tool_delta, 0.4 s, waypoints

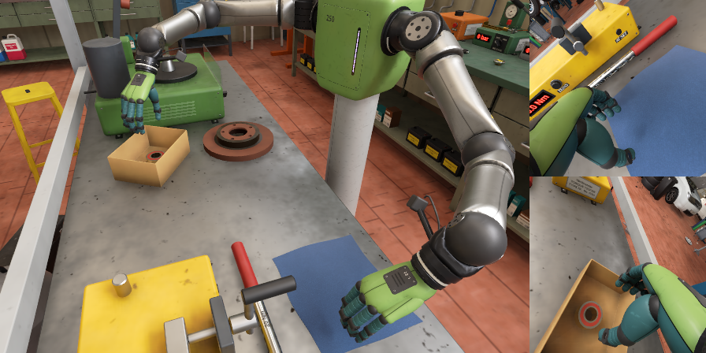R -335 436 867, 0 100 1, -32 1 -95, 72, tips 15 3 124, 21 90 126, 4 91 126, -12 91 122, -27 92 108. L 179 538 333, -3 100 8, 98 1 22, 62, tips 15 -9 124, 21 -85 126, 4 -86 125, -12 -86 122, -27 -88 109. Camera 581, 0 59 81, 100 1 0

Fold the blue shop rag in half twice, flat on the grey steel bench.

R500500500500500500499t500500500i500500500m500500500r500500500l500501500 L496501527500500500500t500500500i500499500m500501500r500500500l500500500
